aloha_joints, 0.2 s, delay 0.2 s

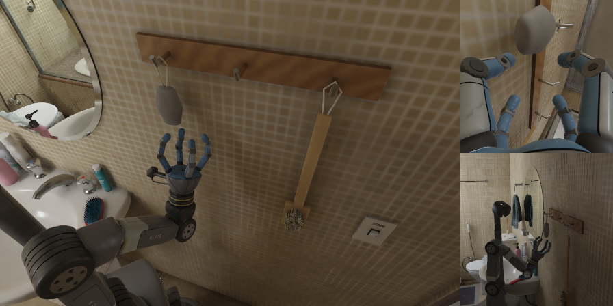R joints -18 -5 138 -13 -108 61, 312 148 1369, 33 34 88, -1 -93 36, 67, tips 0 -40 123, 40 0 123, 0 40 123, -40 0 123. Torso joints 180. Camera 214 -292 1781, 29 63 -72, 90 -44 -2
[-0.310, -0.094, 2.416, -0.232, -1.877, 1.070, 0.53, 0.000, -0.040, 0.123, 0.040, 0.000, 0.123, 0.000, 0.040, 0.123, -0.040, 0.000, 0.123, 0.180]

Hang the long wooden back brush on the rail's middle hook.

[0.099, -0.068, 2.283, -0.470, -1.787, 1.096, 0.45, 0.000, -0.035, 0.123, 0.035, 0.000, 0.123, 0.000, 0.035, 0.123, -0.035, 0.000, 0.123, 0.180]
